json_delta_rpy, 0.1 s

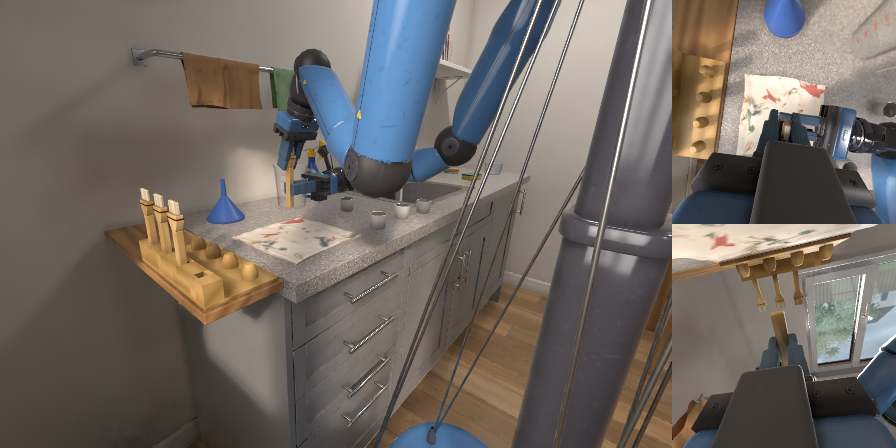R 500 69 1040, -1 100 0, -100 -1 0, 15. L 509 75 1103, 42 1 -91, 1 -100 0, 17. Base. Camera -110 573 1199, 64 -70 -31, -74 -68 1

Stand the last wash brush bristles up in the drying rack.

{"right": {"position": {"x": -0.1, "y": -0.1, "z": 0.6}, "rotation": {"roll": -0.1, "pitch": 0.1, "yaw": 0.0}, "grip": 0.37}, "left": {"grip": 0.00}}
